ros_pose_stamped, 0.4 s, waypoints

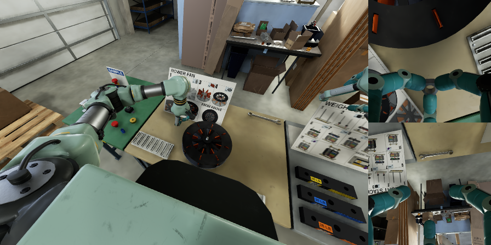R 506 -319 438, 56 -10 -82, 60 73 32, 60, tips 0 -38 146, 33 19 146, -33 19 146. L 496 182 127, 1 0 -100, -100 3 -1, 14, tips 0 16 132, 13 -7 132, -13 -7 132. Base. Head 19 52. Camera 97 24 674, 57 20 -79, 33 -94 0
right_pose: {position: {x: 0.5059, y: -0.3186, z: 0.4384}, orientation: {x: 0.359, y: 0.884, z: 0.064, w: 0.293}}
right_gripper: {position: 0.0605}
right_thumb: {thumb_x: 0.0000, thumb_y: -0.0377, thumb_z: 0.1460}
right_index: {index_x: 0.0334, index_y: 0.0192, index_z: 0.1465}
right_middle: {middle_x: -0.0334, middle_y: 0.0192, middle_z: 0.1464}
left_pose: {position: {x: 0.4955, y: 0.1821, z: 0.1272}, orientation: {x: -0.698, y: 0.716, z: -0.003, w: 0.002}}
left_gripper: {position: 0.0143}
left_thumb: {thumb_x: 0.0000, thumb_y: 0.0158, thumb_z: 0.1319}
left_index: {index_x: 0.0130, index_y: -0.0068, index_z: 0.1319}
left_middle: {middle_x: -0.0131, middle_y: -0.0070, middle_z: 0.1316}
base: {forward: 0.0000, left: 0.0000, turn_left: 0.000}
head: {pan: 0.334, tilt: 0.915}

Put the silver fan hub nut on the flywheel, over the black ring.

right_pose: {position: {x: 0.5060, y: -0.3192, z: 0.4383}, orientation: {x: 0.359, y: 0.884, z: 0.065, w: 0.293}}
right_gripper: {position: 0.0609}
right_thumb: {thumb_x: 0.0000, thumb_y: -0.0372, thumb_z: 0.1460}
right_index: {index_x: 0.0332, index_y: 0.0185, index_z: 0.1464}
right_middle: {middle_x: -0.0328, middle_y: 0.0186, middle_z: 0.1463}
left_pose: {position: {x: 0.4527, y: 0.0630, z: 0.1559}, orientation: {x: -0.802, y: 0.597, z: -0.002, w: -0.002}}
left_gripper: {position: 0.0007}
left_thumb: {thumb_x: 0.0000, thumb_y: 0.0114, thumb_z: 0.1292}
left_index: {index_x: 0.0062, index_y: -0.0029, index_z: 0.1278}
left_middle: {middle_x: -0.0069, middle_y: -0.0034, middle_z: 0.1276}
base: {forward: 0.0002, left: 0.0001, turn_left: 0.000}
